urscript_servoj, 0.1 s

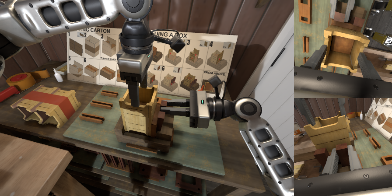R joints 26 20 -27 107 94 -66 128, 404 30 142, 0 98 -18, 100 0 1, 23. L joints 102 35 -83 110 105 -100 -13, 379 105 205, 0 0 -100, -100 -1 0, 73. Torso joints 428. Base. Head 14 42. Camera 119 20 429, 72 18 -67, 24 -97 0
servoj([0.4490, 0.3526, -0.4726, 1.8710, 1.6434, -1.1476, 2.2420]) # right
rq_move(202) # right
servoj([1.7884, 0.6136, -1.4453, 1.9239, 1.8281, -1.7391, -0.2219]) # left
rq_move(86) # left
set_torso([0.428])
set_base([0.000, 0.000, 0.0000])
set_head([0.2440, 0.7320])

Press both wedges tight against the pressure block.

servoj([0.4641, 0.3519, -0.4719, 1.8750, 1.6442, -1.1492, 2.2620]) # right
rq_move(255) # right
servoj([1.7643, 0.6226, -1.4649, 1.9424, 1.7978, -1.7143, -0.2214]) # left
rq_move(85) # left
set_torso([0.427])
set_base([0.000, 0.000, 0.0002])
